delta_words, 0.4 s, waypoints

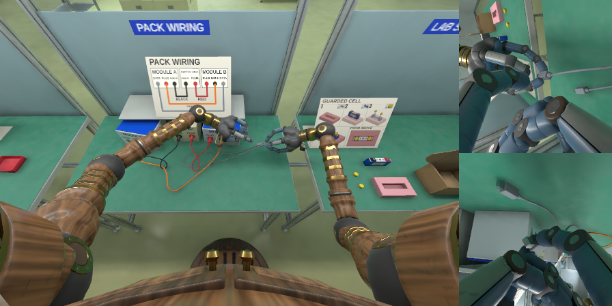R 219 763 574, -73 64 24, -63 -48 -61, 0, tips 0 35 115, 15 0 180, -1 -8 139, -15 0 180. L 97 694 554, 86 49 -12, -45 66 -60, 0, tips 0 -34 114, 24 0 179, -1 8 139, -25 1 179. Base. Head 0 56. Camera 877, 0 83 55, 100 0 0

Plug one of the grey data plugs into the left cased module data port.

R right 3 up 15 near 27 tipaway 15 ccw 2 tipleft 3t500500506i488500494m501492488r512500494 L right 47 down 34 near 4 cw 2t500501506i500500500m500508488r500500500 B500500500
